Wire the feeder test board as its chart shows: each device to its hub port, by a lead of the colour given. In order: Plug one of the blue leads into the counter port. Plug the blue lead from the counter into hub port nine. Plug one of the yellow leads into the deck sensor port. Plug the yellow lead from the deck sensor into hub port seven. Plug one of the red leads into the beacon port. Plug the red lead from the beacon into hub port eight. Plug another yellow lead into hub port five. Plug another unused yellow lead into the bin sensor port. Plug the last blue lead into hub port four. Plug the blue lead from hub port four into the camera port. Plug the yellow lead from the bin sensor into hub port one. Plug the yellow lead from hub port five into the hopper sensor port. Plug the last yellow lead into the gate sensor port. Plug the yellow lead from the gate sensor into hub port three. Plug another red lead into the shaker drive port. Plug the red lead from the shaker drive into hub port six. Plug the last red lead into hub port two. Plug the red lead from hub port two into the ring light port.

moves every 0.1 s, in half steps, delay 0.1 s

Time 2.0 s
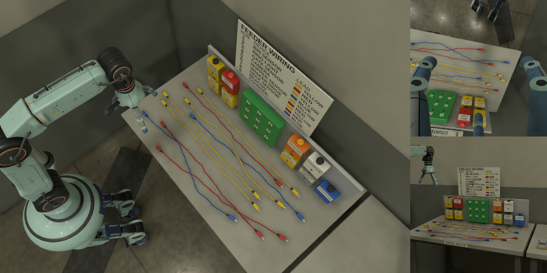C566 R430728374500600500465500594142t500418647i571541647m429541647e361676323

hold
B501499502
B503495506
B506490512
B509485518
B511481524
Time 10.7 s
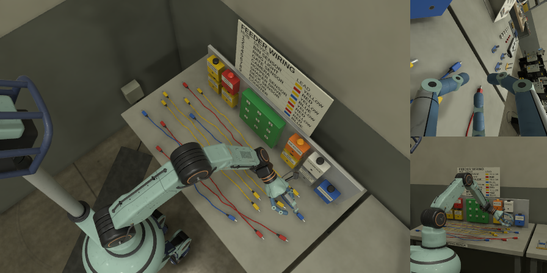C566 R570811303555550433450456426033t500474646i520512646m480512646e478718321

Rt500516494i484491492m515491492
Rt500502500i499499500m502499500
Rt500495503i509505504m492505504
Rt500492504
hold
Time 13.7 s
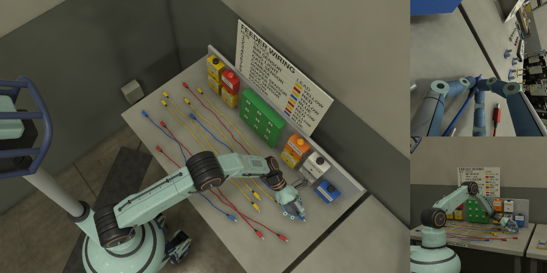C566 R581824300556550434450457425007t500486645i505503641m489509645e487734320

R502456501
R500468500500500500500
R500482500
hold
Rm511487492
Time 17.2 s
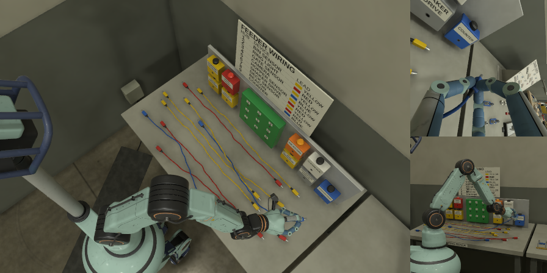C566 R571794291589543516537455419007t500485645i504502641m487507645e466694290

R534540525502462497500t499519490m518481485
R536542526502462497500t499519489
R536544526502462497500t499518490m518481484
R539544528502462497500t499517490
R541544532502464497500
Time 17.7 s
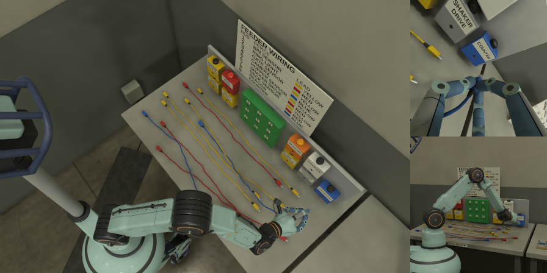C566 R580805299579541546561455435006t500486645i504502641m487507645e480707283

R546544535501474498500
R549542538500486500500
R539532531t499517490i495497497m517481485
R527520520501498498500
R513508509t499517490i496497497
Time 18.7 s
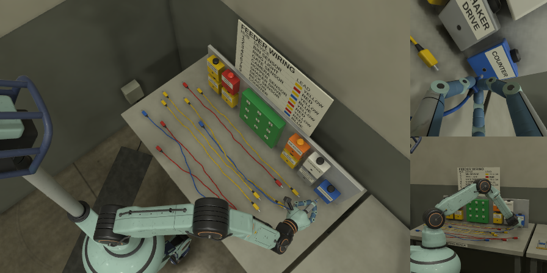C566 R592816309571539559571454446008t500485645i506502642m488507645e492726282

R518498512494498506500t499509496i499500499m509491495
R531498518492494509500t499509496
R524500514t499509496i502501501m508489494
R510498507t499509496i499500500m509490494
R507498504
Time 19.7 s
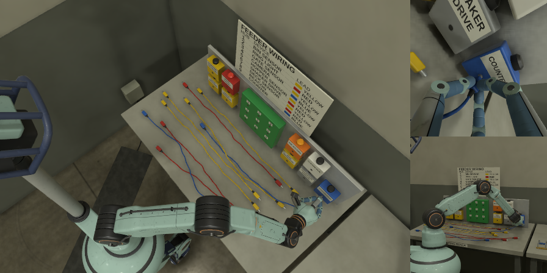C566 R598816312567545559574455450008t500485646i505503642m488508645e493728284

Rt499515492i492495494m515486489
Rt499516492m516484488
Rt499518490i491495494m518483486
R503502502t499518490
R507502504t499518490
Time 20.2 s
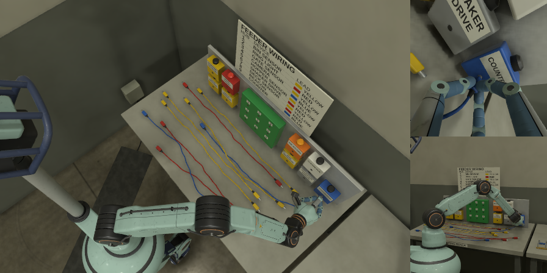C566 R599816313567545559574455450006t500486645i503502640m488507645e493728284

R509502508t499518490
R511502509
R514502512t499517491i493495495
R516502513
R516502513
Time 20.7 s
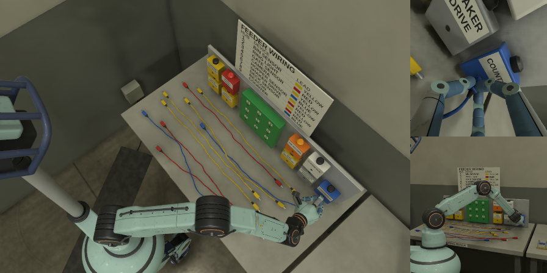C566 R600816314567545559574455450005t500485645i503502640m487507645e494729285

hold
R507502507
R503500502
R500500500
R498500499
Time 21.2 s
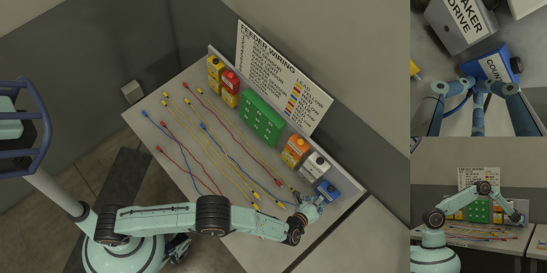C566 R600816314567546559574455450006t500485645i503501640m487506645e494729285

R498500499t499518490
Rt499516492i497497498m516485489
Rt499513493i501499500m513487491
Rt499513493
Rt499513493m513489491
Rt499506497m506494496
Rt500499500i499500500m500499500
Rt500497500i501502500m498501500
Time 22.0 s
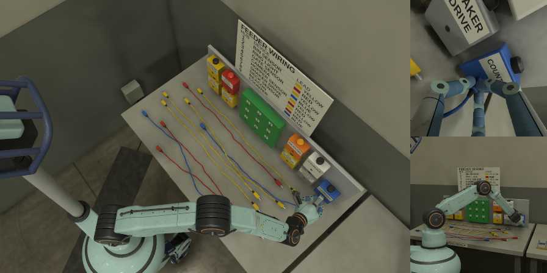C566 R600816314567545559574455450007t500485646i504501641m487508645e494729285

Rt500497500i502502500m497501500
hold
hold
R493496496i504502502
R482488491i507504504m499501501
R463480490500496500500t500499501i509505505
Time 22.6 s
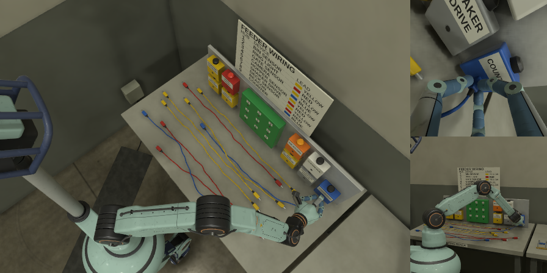C566 R599815313567545559574455450014t500481646i508504642m484509646e493727284

R443474496500492500500t500498501i508505504m498501501
R430474509500482500500t500495500i508505502m496502500
R424476524499470502500t500496500m496502500
R421480539499464502500i504502500
R421486551499462502500
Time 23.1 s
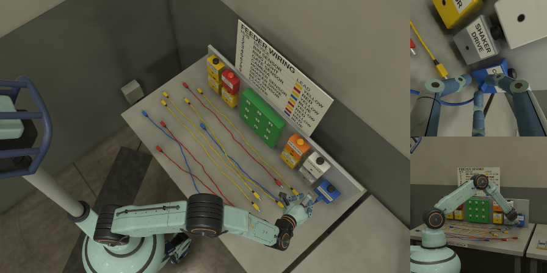C566 R584809315559545566580455460028t500477646i518511646m481511646e488718283

R420490560501462503500
R420494567501462503500
R421494572499462502500
R421496575499464502500
R423496576499464502500
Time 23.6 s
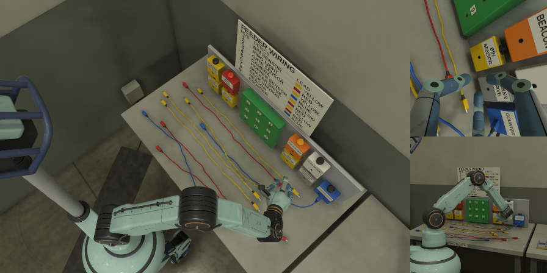C566 R562807331534547582589455488031t500476646i520511646m479512646e484712288

R424498575499464502500i501501501
R426498576499464502500
R428500580500464500500
R428500580500464500500
R429502578497466501500
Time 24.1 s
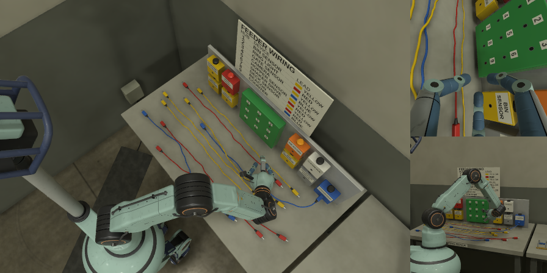C566 R541806351507547588588456517032t500476646i521512647m479512646e481709297

R431500575497466501500
R430500573500466500500
R430500573500466500500
R431498575500464500500
R431498575499464502500
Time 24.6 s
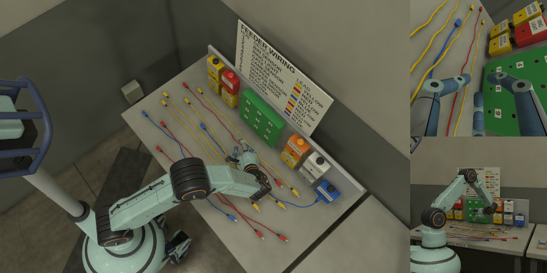C566 R521806372480549585578456544032t500476646i521512647m479512646e478710308

R431500572497464501500
R429504575498464499500
R431508575500466500500
R435512570500476500500
R444520559500488500500
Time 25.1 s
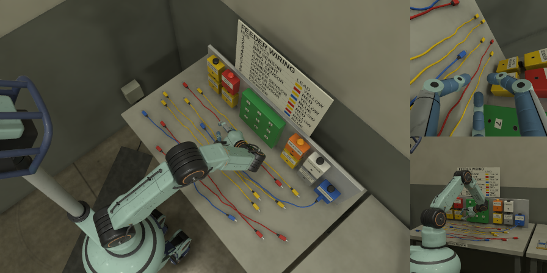C566 R499807394451550572558457569032t500476646i521512647m479512646e474714323

R456522545
R471520529
R486514517
hold
R500502500
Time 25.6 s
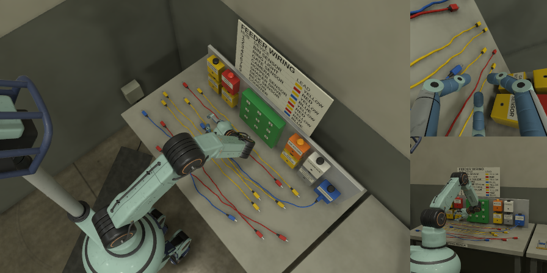C566 R491812403449550570556457571032t500476646i521512647m479512646e472716328

hold
hold
hold
R489504502
R475512505
R466524508
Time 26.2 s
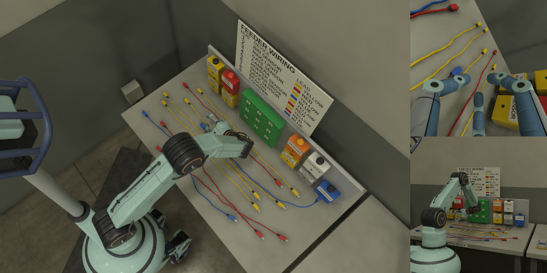C566 R489813403449550570556457571032t500476646i521512647m479512646e472716329

R461536508500502500500
R468552508
R481560507
R491552503
R497536501t500504500i496498500m503498500
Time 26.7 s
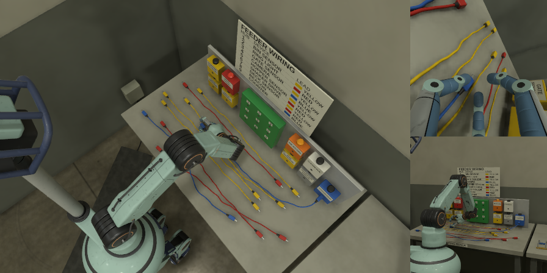C566 R481825405450550571556457571032t500476646i521512647m479512646e472721333

R500522500t500505498i493496497m506497497
R500510500t500504500i496497500m504498500
R498508499t500504501i496498500m502498501
Ri498499501
R500504500t500502499i496498498m501497499
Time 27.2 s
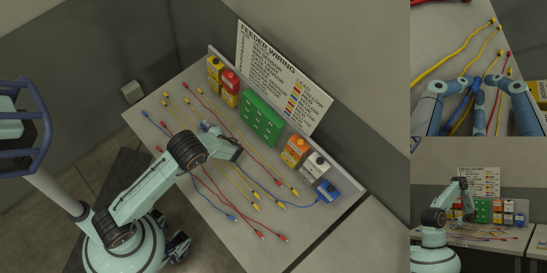C566 R481829405450550571556457570019t500483646i516509646m487511646e474724334

Rt500509496i487493494m510491495
Rt500516492i480488488m518487489
R500500500t500518491i480488487m520486487
R500496500t500512494i491495495m512489492
R500492500t500513494i490494494m514488491
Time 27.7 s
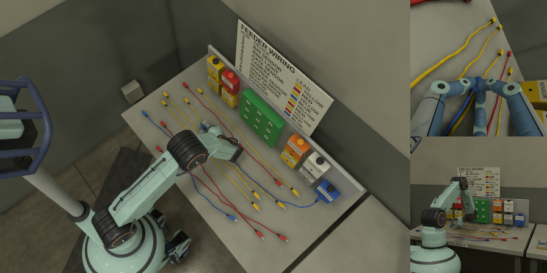C566 R481829405450550571556457571006t500486645i505503642m490510645e474725334

R500480500t500511494i493495495m512489491
R499468502i493496495m512489492
R499456502t500511494
R500452500
R501458498
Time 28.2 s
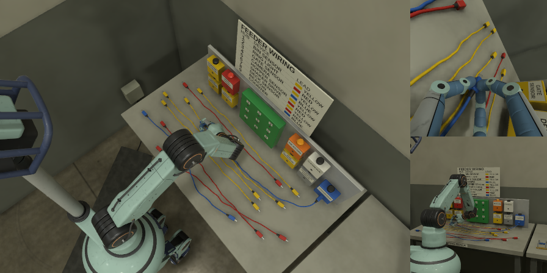C566 R481821405450550571556457570006t500486645i505503642m490510645e472720333

R500468500
R500482500
hold
hold
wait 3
R500496500
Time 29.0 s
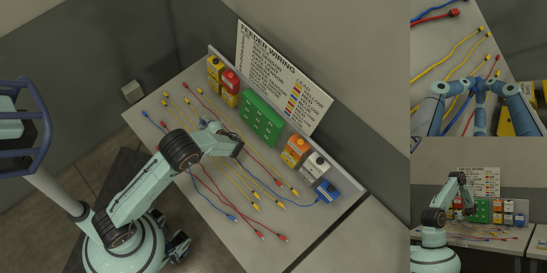C566 R481816405450550571556457571006t500486645i505503642m490510645e469715331

R504484498
R507472493500502500500
R513460487502512501500
R518454481502522501500
R523450477502530501500
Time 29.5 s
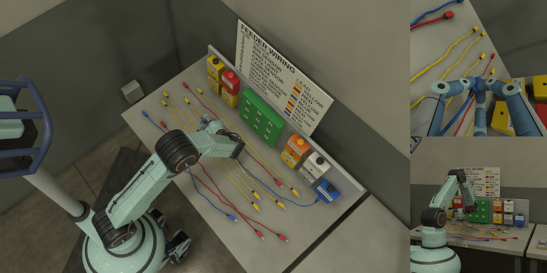C566 R484809403454549574561457567006t500486645i504503642m490510645e468711328

R527450474503536502500
R529452471504536501500
R533452469504536501500
R536456467502536501500
R538460465502536501500
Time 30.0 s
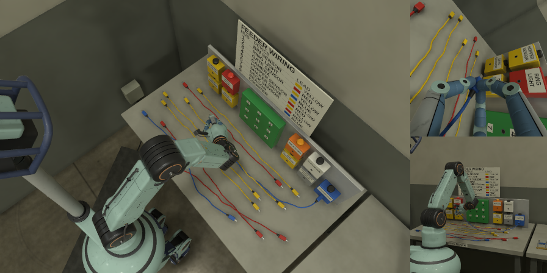C566 R492796396480546586579456542006t500486645i504503642m490510645e460698319

R540464462504538501500
R543472461504538501500
R544482462503536499500
R545492460503536499500
R544502459503536499500
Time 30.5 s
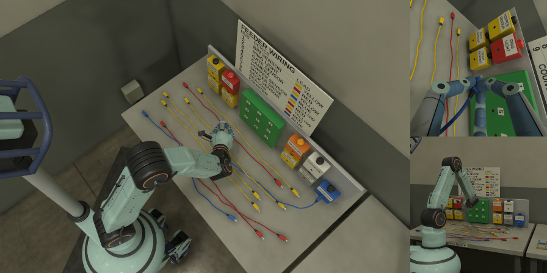C566 R505788385510544589589455512006t500486645i504503642m490510645e453689311

R541512460503536499500
R543522464504536498500
R543532468504536498500t500513493i492495494m513487490
R543540471504538498500t500515492i490494493m516486489
R544542474502538497500t500517490i488493491m518485486
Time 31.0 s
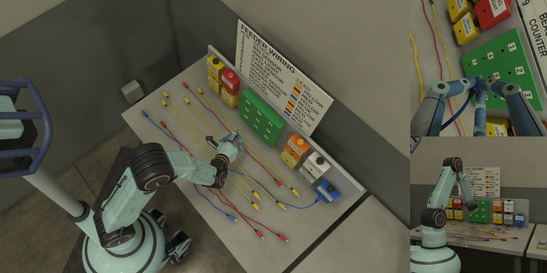C566 R517793375540540583587455481006t500486645i504502641m491510645e454690310

R543546478501538498500t500517491m517485487
R543548485502538497500
R546552492502538497500
R549556499502536497500
R551558507501526498500
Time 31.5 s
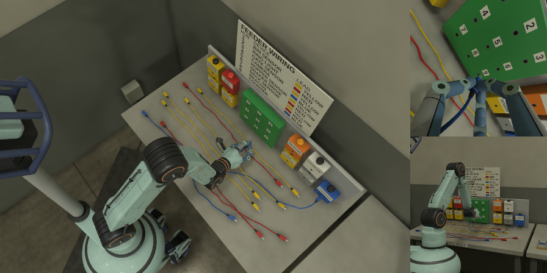C566 R530806370566538565574454451005t500486645i504502641m491510645e462699317

R551552517501512498500
R542540520
R527524518500502500500
R512512510
Rt500511494i494497497m511487492
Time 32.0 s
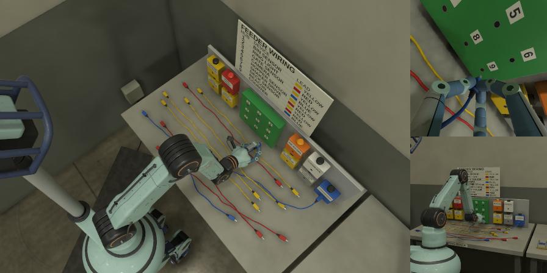C566 R541817374572537559569454445005t500486645i504502641m491510645e470711325

Ri495497497m510488492
hold
R502500501
R509500508501500498500
R514502514502502497500
R513502513
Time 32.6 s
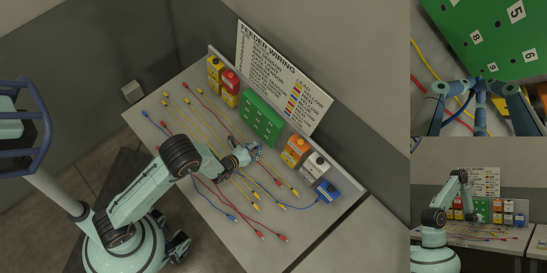C566 R542817374572537559569453445005t500486645i504502642m491510645e471712325

R508500510
R507498507
R509500508
R511500509
R511500509
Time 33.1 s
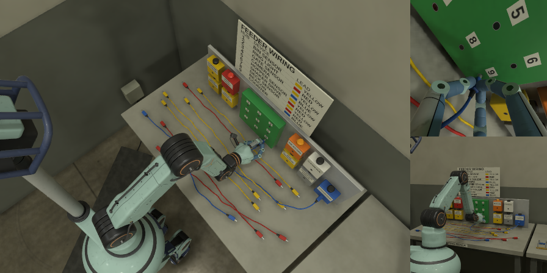C566 R545817377573536558568453444005t500486645i504502641m491510645e471713327

R512500510t500514493i493497496m513486491
R514502512t500515492i491496494m515485489
R516502513t500517490i489495492m517484486
R516502513i489495493m517484487
hold
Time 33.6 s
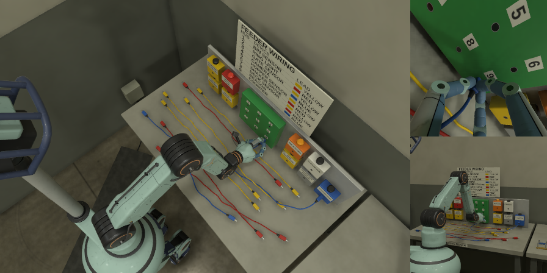C566 R547817379573536558568453444005t500486645i504502641m491509644e472714327

hold
R504502505
R500502500
R498500499
R497500498
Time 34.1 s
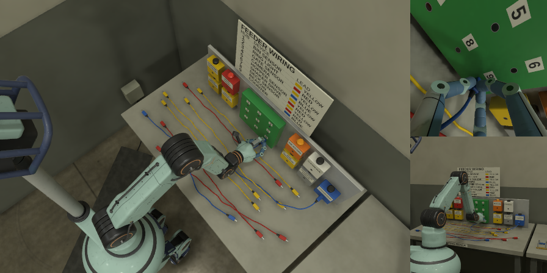C566 R547817379573536558568453444005t500486645i504502641m491510644e472714327

R497500498t500514493i492496495m514485489
Rt500512494i495498497m511486491
Rt500514493i492496495m514485489
Rt500516491i490495493m516484487
Rt500513493i492496494m514488490
Rt500504498i497499498m505495497
Rt500499500i501501500m499500500
Rt500497500i503502500m497501500
Rt500497500i503502500m497501500
hold
